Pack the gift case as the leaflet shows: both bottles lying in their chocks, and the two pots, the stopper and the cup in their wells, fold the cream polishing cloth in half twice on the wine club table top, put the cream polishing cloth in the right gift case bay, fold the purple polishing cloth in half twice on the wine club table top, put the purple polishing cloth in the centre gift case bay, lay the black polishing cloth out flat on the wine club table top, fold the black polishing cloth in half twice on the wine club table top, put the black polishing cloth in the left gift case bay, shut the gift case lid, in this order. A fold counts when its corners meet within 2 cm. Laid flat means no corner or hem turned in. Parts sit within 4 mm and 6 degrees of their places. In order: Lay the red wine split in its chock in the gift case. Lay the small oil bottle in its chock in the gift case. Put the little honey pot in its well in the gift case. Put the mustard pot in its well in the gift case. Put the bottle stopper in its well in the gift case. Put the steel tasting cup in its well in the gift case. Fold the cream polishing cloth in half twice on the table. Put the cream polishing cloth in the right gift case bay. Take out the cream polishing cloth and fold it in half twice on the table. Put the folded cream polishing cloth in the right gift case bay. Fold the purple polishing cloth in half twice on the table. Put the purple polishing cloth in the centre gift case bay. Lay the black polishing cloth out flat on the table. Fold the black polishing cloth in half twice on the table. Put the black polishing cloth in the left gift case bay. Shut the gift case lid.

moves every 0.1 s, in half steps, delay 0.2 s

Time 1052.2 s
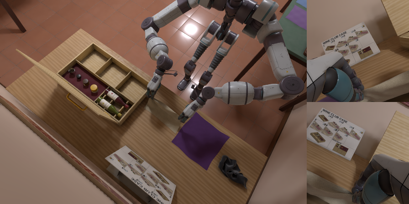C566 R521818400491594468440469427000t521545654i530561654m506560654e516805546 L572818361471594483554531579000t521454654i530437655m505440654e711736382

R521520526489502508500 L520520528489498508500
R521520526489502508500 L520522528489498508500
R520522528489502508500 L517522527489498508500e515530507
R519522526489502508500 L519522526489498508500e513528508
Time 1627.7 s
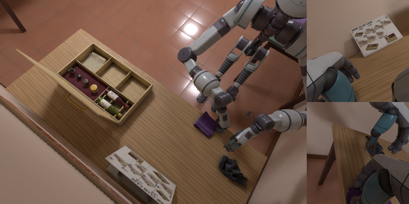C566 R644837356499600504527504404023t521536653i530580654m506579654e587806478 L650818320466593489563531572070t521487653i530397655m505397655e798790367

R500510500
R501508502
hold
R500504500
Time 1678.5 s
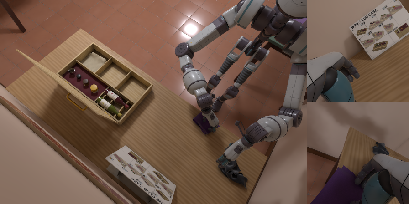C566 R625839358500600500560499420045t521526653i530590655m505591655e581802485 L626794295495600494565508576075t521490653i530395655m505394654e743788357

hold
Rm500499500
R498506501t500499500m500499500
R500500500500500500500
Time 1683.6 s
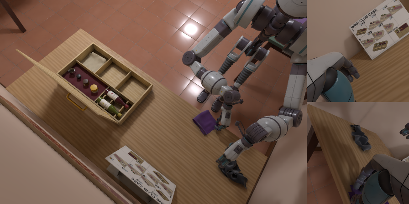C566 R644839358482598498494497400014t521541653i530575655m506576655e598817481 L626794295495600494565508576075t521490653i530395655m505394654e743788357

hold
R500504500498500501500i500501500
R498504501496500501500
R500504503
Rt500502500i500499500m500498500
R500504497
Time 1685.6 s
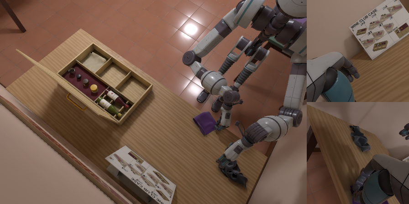C566 R643840357482598496494495400000t522551652i530568653m506570654e598817481 L626794295495600494565508576075t521490653i530395655m505394654e743788357

R500484500m500498500
R500490500t501503499i500498500
R500502500t500499501i500500501m500498501
R500506500t500500501i500498501m500497501
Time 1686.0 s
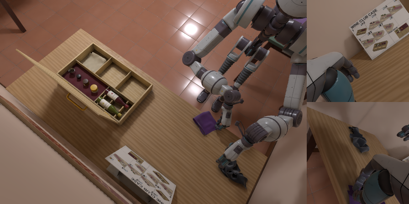C566 R643837357482598496494495400000t522551652i530567654m506568654e598817480 L626794295495600494565508576075t521490653i530395655m505394654e743788357

Rt500498501i500501500m500501500
Rt500504499i500497499m500498499
Rt501507498i500495498m500498499
R500498500
R500492500t501502499i500498499m500501500
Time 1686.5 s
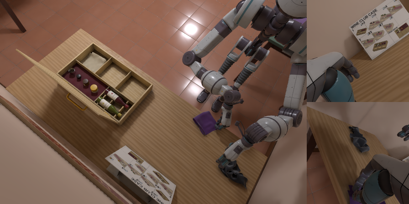C566 R643837357482598496494495400000t521550653i530567654m506567654e598817480 L626794295495600494565508576075t521490653i530395655m505394654e743788357

R500488500500498500500t500497500i500501500m500503500
R502492499502494499500t500492500i500505500m500507500
R502496499502492499500t500495501i500502501m500503501
R503500498503492500500t500494501i500505501m500505501
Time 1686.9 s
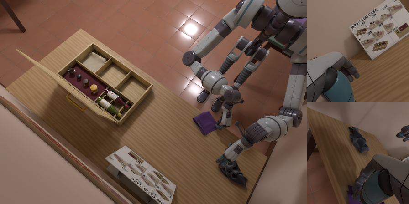C566 R643836357482598496494495400000t521551653i530567654m506566654e598817480 L626794295495600494565508576075t521490653i530395655m505394654e743788357

R502500499503492500500i500503500
R503500498502492499500t500496500i500505500m500505500
R502502499502494499500
Ri500502500
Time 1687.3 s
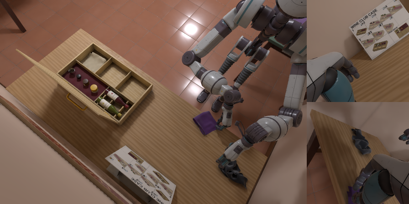C566 R644836357482598497500497400007t521544653i530571655m506572655e597815479 L626794295495600494565508576075t521490653i530395655m505394654e743788357

hold
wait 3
R500502500
R500510500
R500518497
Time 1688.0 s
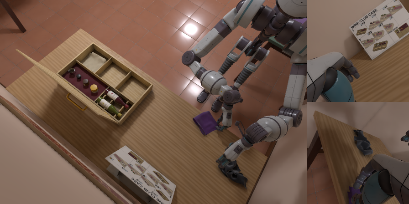C566 R644836356483598497503498400013t521542653i530574655m506575655e596815479 L626794295495600494565508576075t521490653i530395655m505394654e743788357

R500520497
R500514500
R500510500
R500506500
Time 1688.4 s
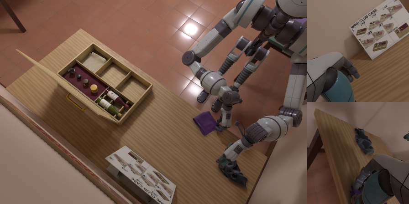C566 R644839356483598497503498400013t521542653i530574655m506575655e597816480 L626794295495600494565508576075t521490653i530395655m505394654e743788357

hold
hold
R500504500
Rt501499500i500501500
hold
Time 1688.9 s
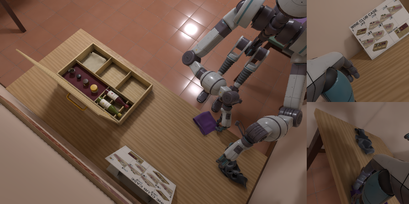C566 R644840356483598497503497400012t521542653i530574654m506575655e597816480 L626794295495600494565508576075t521490653i530395655m505394654e743788357

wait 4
Ri500501501
Rt500501500i500500501m500498500
R499504498m500499500
R499506496t500505499i500498499m500498499
R499506496t500508498i500496498m500497499
R499504496
hold
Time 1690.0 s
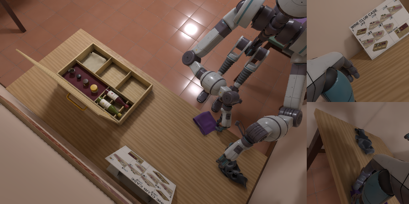C566 R644840356483598497503497400010t522543653i530573655m506574654e598816480 L626794295495600494565508576075t521490653i530395655m505394654e743788357

R499502498
R500502497
hold
hold
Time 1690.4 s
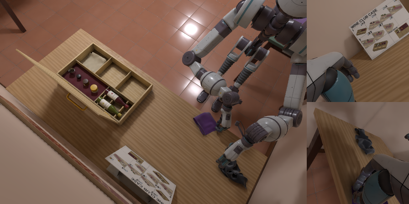C566 R644840355483598497503497400001t522549651i530570653m506571654e598816480 L626794295495600494565508576075t521490653i530395655m505394654e743788357

hold
R500502500
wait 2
R500496500
R500488500
R500482500
R500484500
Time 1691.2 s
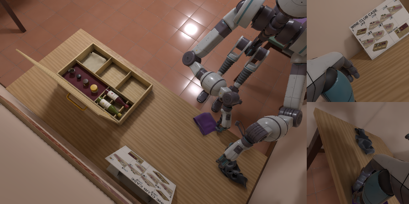C566 R644840355483598497503498400000t522549651i530569653m506571654e598816479 L626794295495600494565508576075t521490653i530395655m505394654e743788357

R500500500t500494502i500504502m500500501
Rt500498502i500501502m500497501
Ri500499502m500496501
Rt500503501i500495500m500495500
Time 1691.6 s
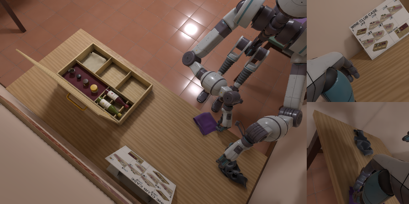C566 R644837355483598497503497400001t522549652i530570653m506571654e598815478 L626794295495600494565508576075t521490653i530395655m505394654e743788357

Rt500505500i500494500m500495500
Rt500501499i500498499m500499499
R500496500m500501500
R500492500t500499500
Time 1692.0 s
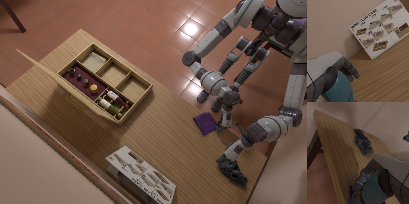C566 R644838355483598497503498400000t522549654i530568655m506566655e598816479 L626794295495600494565508576075t521490653i530395655m505394654e743788357

R500490500500498500500t500497500i500503500m500504500
R498494501500494500500t500498501i500502501
R497496500500492500500t500495500i500505500m500506500
R497498500500492500500t500498500i500501500m500502500
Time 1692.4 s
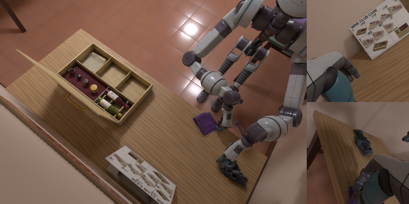C566 R644837355483598497503498400000t522548653i530568654m506567655e597815478 L626794295495600494565508576075t521490653i530395655m505394654e743788357

R499500498500494500500t500496500i500504500m500504500
R500502500500496500500
hold
R500500500499498498500
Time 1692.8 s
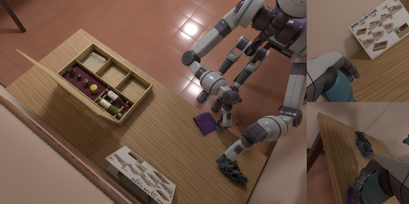C566 R644836355483598496509498400007t521544653i530571654m506572654e596814479 L626794295495600494565508576075t521490653i530395655m505394654e743788357

hold
R498500501500500500500
hold
hold
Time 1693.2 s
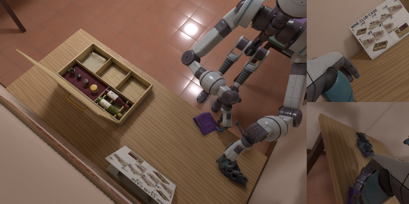C566 R644836355483598495510497401011t521542653i530574655m506574654e596814479 L626794295495600494565508576075t521490653i530395655m505394654e743788357

hold
R502506499
R502514496
R502518496
R500518497
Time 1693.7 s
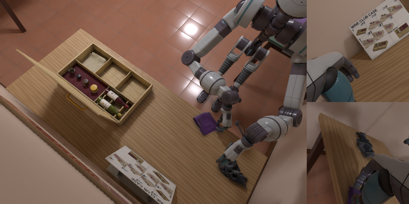C566 R644837355483598496510497401011t521542653i530574655m506574654e596814479 L626794295495600494565508576075t521490653i530395655m505394654e743788357

R500514500
R501508502
R501506502
hold
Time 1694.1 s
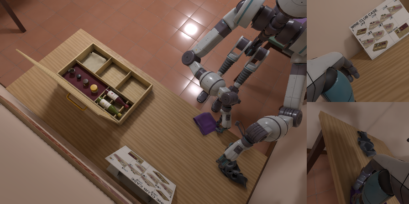C566 R644839354483598495510497401011t521542653i530574655m506574654e597815480 L626794295495600494565508576075t521490653i530395655m505394654e743788357

hold
R501504502
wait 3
R501504502498500501500
R500504503497498500500i501500500
R500504503497498500500
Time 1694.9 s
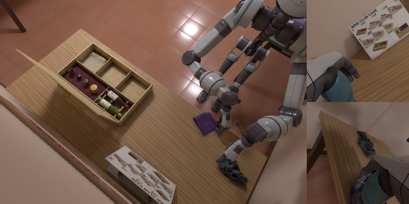C566 R644840354483598495510497401011t521542653i530574655m506574654e597815480 L626794295495600494565508576075t521490653i530395655m505394654e743788357

Rt501501500i500498500m500499500
R500504497t501502500
R501504494t501506499i499496499
Rt501508498i500496498m500498499
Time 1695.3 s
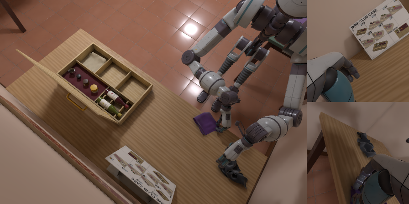C566 R644840354483598493510495401010t521543653i530573655m506574654e596816481 L626794295495600494565508576075t521490653i530395655m505394654e743788357

R499504496
hold
Ri500499500
R499500498
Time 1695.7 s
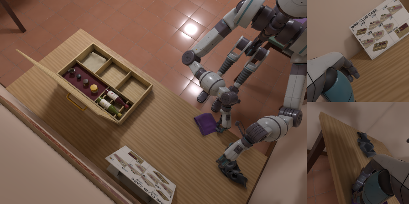C566 R644840354483598494510495401000t521550652i530569653m506572653e597816480 L626794295495600494565508576075t521490653i530395655m505394654e743788357

hold
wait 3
R502494499
R502488499t500499501i500501501
R502484499t500497501i500502501m500501501
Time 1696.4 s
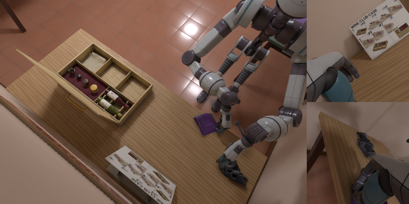C566 R644840353483598493510495401000t522550651i530568653m506571653e597816480 L626794295495600494565508576075t521490653i530395655m505394654e743788357

R500486500
R500490500t500499500i500499500m500499500
R500504500t500500501i500499500m500498500
Rt500502501i500497500m500496500
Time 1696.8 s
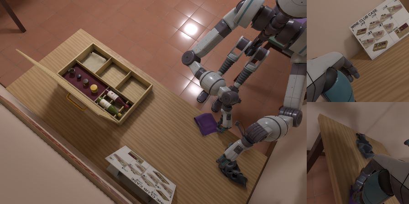C566 R644837353483598493511495401003t521548652i530570654m506572654e596815479 L626794295495600494565508576075t521490653i530395655m505394654e743788357

Ri500497501m500496501
Rt500504500m500496500
Ri500496500m500495500
R500496500t500500499i500500499m500501500
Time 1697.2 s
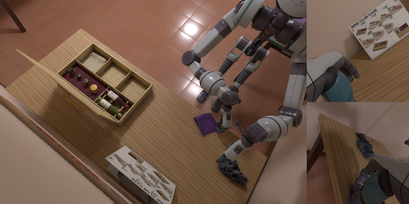C566 R644838353483598493510495401000t521549653i530567655m506568655e597815479 L626794295495600494565508576075t521490653i530395655m505394654e743788357

R500486500t500498500i500502499m500503500
R497480500500498500500i500502500m500503500
R488484501502494499500t500495500i500504500m500504500
R479490505504490495500t500496500m500502500
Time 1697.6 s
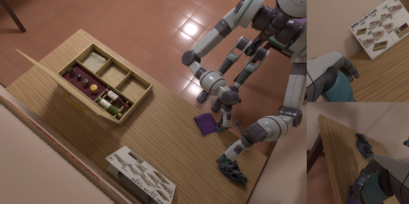C566 R645836353483598493511495401000t521549653i530567654m506568654e596815479 L626794295495600494565508576075t521490653i530395655m505394654e743788357

R473494507504486492500t500494500i500506500m500505500
R471496508503484493500t500498500i500502500m500502500
R473498507504484495500t500496500i500504500m500504500
R473498507505486494500t500498500i500502500m500502500
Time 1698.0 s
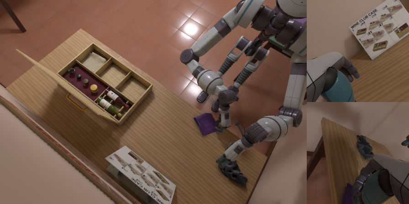C566 R641834354487599494518497402008t521544653i530572654m506572654e593812480 L626794295495600494565508576075t521490653i530395655m505394654e743788357

R473498507504486492500t500494500i500505500m500505500
R471498508504486492500t500498500i500502500m500502500
R473498507503484493500t500495500i500504500m500505500
R473498507503484493500t500498500i500502500m500502500
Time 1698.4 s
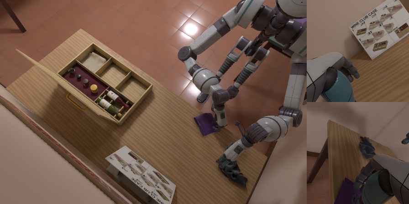C566 R635834356491600496529498404016t521540653i530576654m506576654e588809483 L626794295495600494565508576075t521490653i530395655m505394654e743788357

R473498507505486494500t500495500i500505500m500505500
R473498507505486494500t500498500i500502500m500502500
R474496508504486492500t500495500i500505500m500505500
R474498508503486493500t500498500i500502500m500502500e481482508
